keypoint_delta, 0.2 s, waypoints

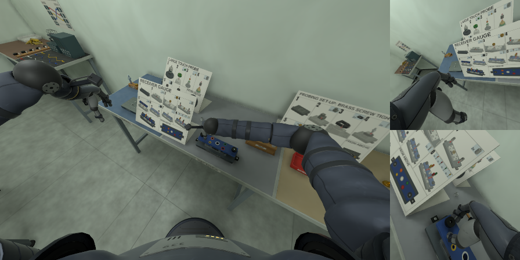R 58 594 461, 0 100 1, 1 -1 100, 34, tips 16 25 124, 25 75 126, 7 73 126, -10 40 66, -21 39 60. L -359 347 391, 1 100 0, 17 0 -99, 73, tips 15 -3 125, 24 -91 126, 6 -91 126, -10 -40 66, -21 -39 59. Base. Head 0 50. Camera 680, 0 77 64, 100 0 0

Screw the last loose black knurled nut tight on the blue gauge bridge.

R496502523499499502500500493t499499500i498494499m500496499r500500500l500500500 L502499499500501501500501501t500500500i500499500m500499500l500500500 B500500499
